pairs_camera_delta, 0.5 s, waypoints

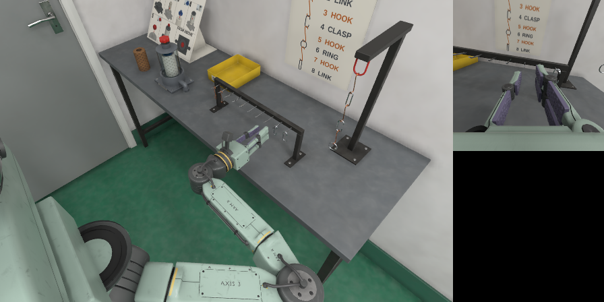R 104 -58 862, 71 -55 43, 69 41 -60, 26. Base. Camera 738, -5 -66 -75

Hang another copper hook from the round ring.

position x=-124 y=-88 z=+127 rotation rx=-4.5 ry=+4.9 rz=-1.2 | base forward=+0 left=+0 turn_left=+0.0
